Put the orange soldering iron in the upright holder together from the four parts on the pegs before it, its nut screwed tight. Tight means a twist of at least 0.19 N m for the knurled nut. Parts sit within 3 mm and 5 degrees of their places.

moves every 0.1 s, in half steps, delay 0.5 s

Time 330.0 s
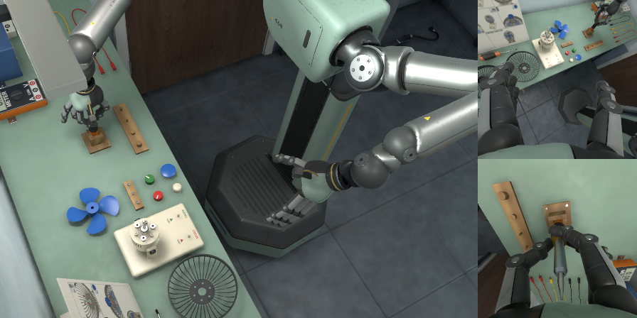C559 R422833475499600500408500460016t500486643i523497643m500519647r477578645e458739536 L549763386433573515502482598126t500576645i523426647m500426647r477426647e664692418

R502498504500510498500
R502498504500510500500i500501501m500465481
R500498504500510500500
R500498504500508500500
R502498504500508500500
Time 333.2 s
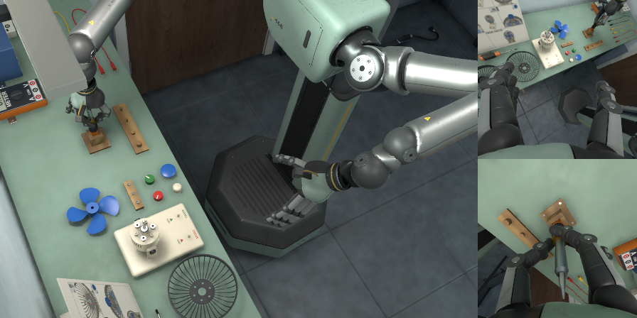C559 R423833475500600500400500505015t500487643i523497644m500520647r477578645e458742536 L550763386433573515502482598126t500576645i523426647m500426647r477426647e664692418

R502498504500512498500t500525486m500462477
R500498506500508498500
R500498506
hold
hold
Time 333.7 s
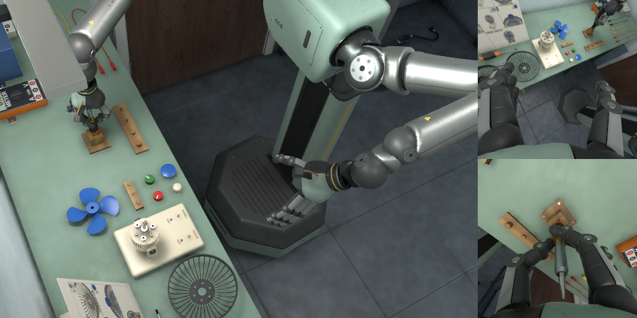C559 R423833475499600500401499510015t500487643i523497644m500520646r477578645e458742536 L550763386433573515502482598126t500576645i523426647m500426647r477426647e664692418

Rt500513494i500502501m500479491
Rt500499500i500501500m500499500
Rm500500501
Rm500499500
R500498504t500500499i500503501m500500499
Rm500500499
Rt500496500i500509501m500504499r500502499
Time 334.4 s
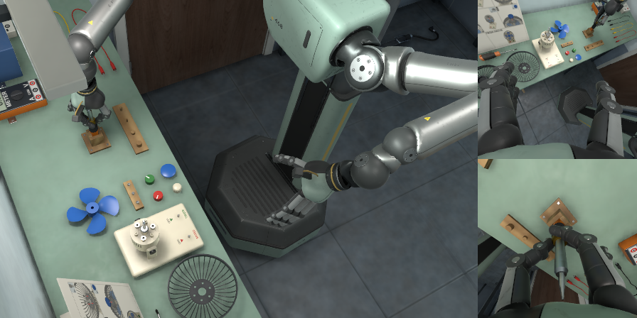C559 R423833475500600501401500514016t500487643i523497644m500521646r477578645e458742536 L550763386433573515502482598126t500576645i523426647m500426647r477426647e664692418

Rt500489501i500520502m500508500r500513493
Rt500482501i500527502m500511500r500514492
Rt500484501i500534501m500512500r500514492
Rt500487501i500539499m500510500r500513491
Rt500493501i500518501m500506500r500511492
Rt500498500i500502501m500502500r500507494
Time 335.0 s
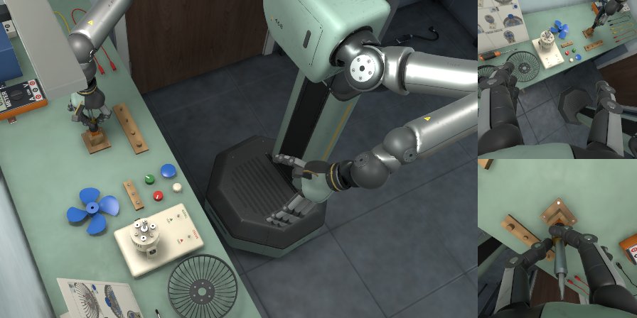C559 R423833475500600501401500515024t500483643i523499643m500525646r477579645e458742536 L550764386433573515502482598126t500576645i523426647m500426647r477426647e664692418

Ri500493501m500499500
Rt500501500i500494501m500498500r500501499
Rm500497500r500504497
Rm500497500
Rm500497500r500502498
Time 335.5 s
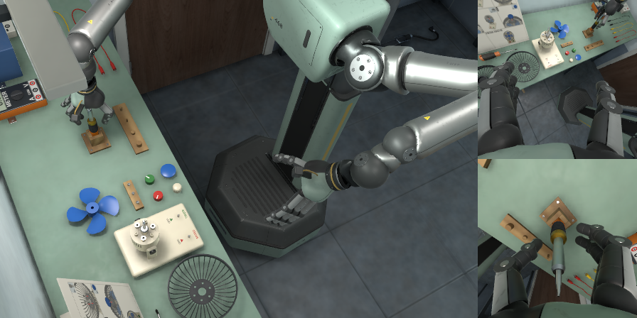C559 R423833475500600501401500515056t500465645i523541645m500538646r477600632e458742536 L549763387433573515502482598126t500576645i523426647m500426647r477426647e664692418

R502492502i500499500m500497500
R502478502e498478498
R500458504498490500500t500497500i500502500m500502500e500460502 Le496500496
R502434506500474500500i500503500m500502500e502446500
R502418504500458500500t500496500i500504500m500503500e508422494
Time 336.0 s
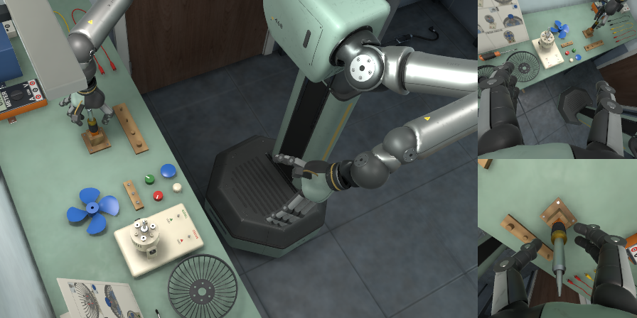C559 R423833475500600501401500515052t500466645i523534646m500536646r477602629e458742536 L549763387433573515502482598126t500576645i523426647m500426647r477426647e664692418

R502412504500446500500t500494500i500506500m500505500e512420494
R504410506498444502500t500497500i500503500m500503500e512422508
R514424514496448506500t500494500i500505500m500505500e507436530
R529440525492458512500t500497500i500502500m500502500
R545458537489468518500t500494500i500505500m500505500
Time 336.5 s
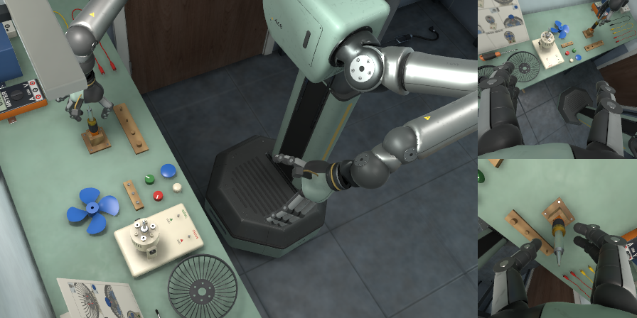C559 R423824475500600500400500505053t500464645i523535646m500535646r477602629e458734537 L549763386433573515502482598126t500576645i523426647m500426647r477426647e664692418

R553472544487474524500t500498500i500502500m500502500
R559474546485476528500t500495500i500505500m500505500
R561474544485474528500t500498500i500502500m500502500e507486594
R557476540489476526500t500495500i500505500m500505500
R549482535493482522500t500498500i500501500m500502500
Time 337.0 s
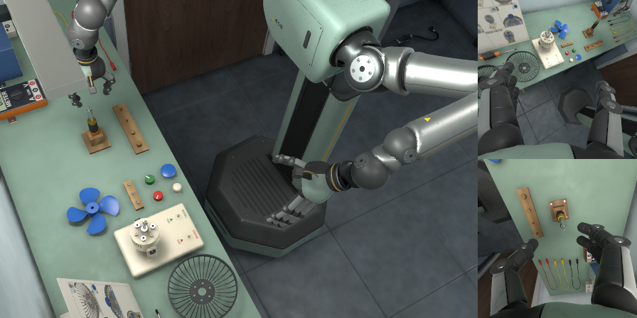C559 R427803477495600497409494459064t500458645i523540646m500540646r477602629e459715546 L550764386433573515502482598126t500576645i523426647m500426647r477426647e664692418

R535488525494486516500t500495500i500504500m500505500
R518492515496492508500t500493500i500507500m500507500
R508496508t500490500i500510500m500510500
R502498504500500500500t500490500i500510500m500509500
Ri500506500
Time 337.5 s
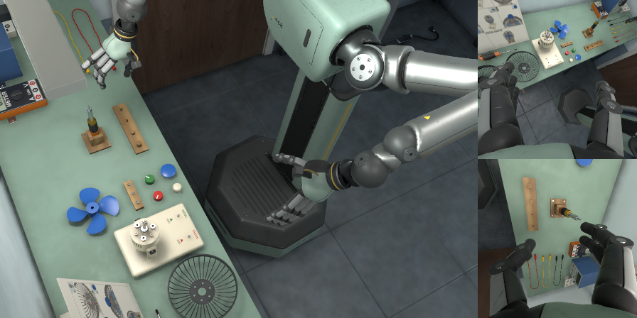C559 R443795489470593479429464440074t500453645i523546646m500545646r477602629e460710576 L550763387433573515502482598126t500576645i523426647m500426647r477426647e664692417

hold
hold
hold
hold
hold
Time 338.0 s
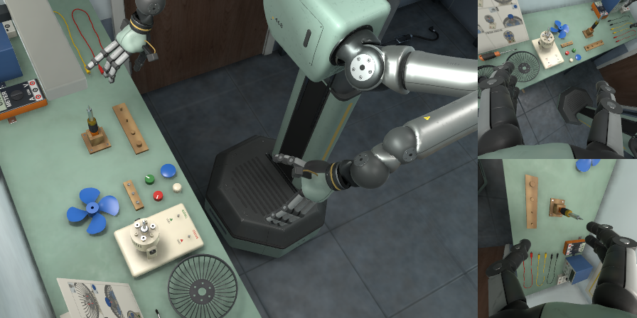C559 R446794491465591475434458437093t500444645i523555647m500555647r477602629e461710579 L549763387434573515502482598126t500576645i523426647m500426647r477426647e664692417

hold
hold
hold
hold
hold
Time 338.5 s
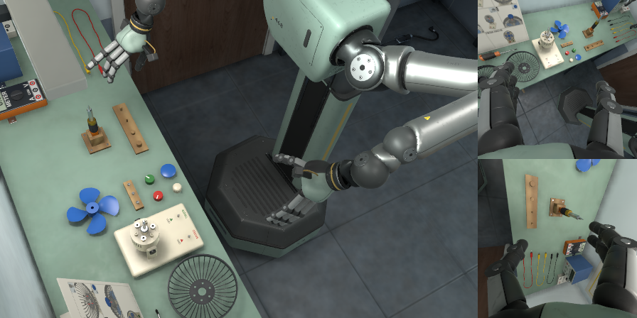C559 R446794491466591476434458437099t500441645i523557647m500557647r477602629e461710579 L549763387433573515502482598126t500576645i523426647m500426647r477426647e664692417

hold
hold
hold
hold
hold
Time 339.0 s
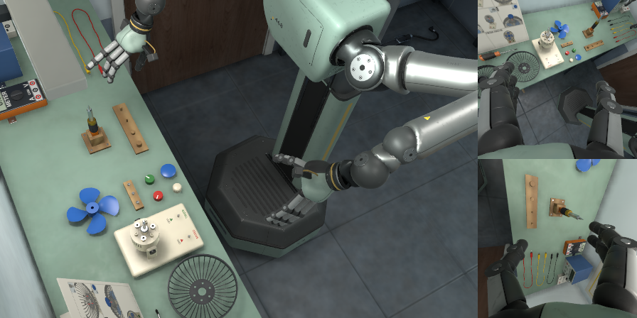C559 R446794491466591476434458437099t500441645i523558647m500557647r477602629e461710579 L549763387433573515502482598126t500576645i523426647m500426647r477426647e664692417

done
